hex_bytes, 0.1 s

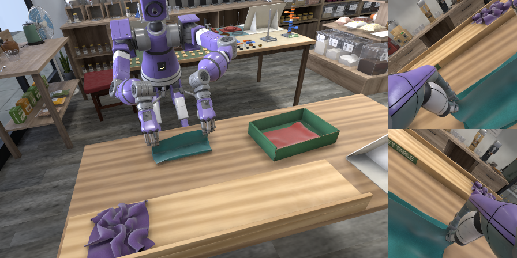R -197 580 760, 1 100 -2, 22 -3 -98, 0, tips 15 39 125, 20 51 126, 5 48 126, -13 47 121. L 4 581 819, 0 100 -3, -22 3 97, 0, tips 14 -40 125, 20 -51 126, 5 -48 126, -13 -47 122. Base. Camera 658, -4 57 82, 100 7 0

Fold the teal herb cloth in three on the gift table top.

8047B67B67B6805800FFF8008008008008008008008008008008008007FA84D7BC8487FC801FFF800800800800800800800800800800800800800800800
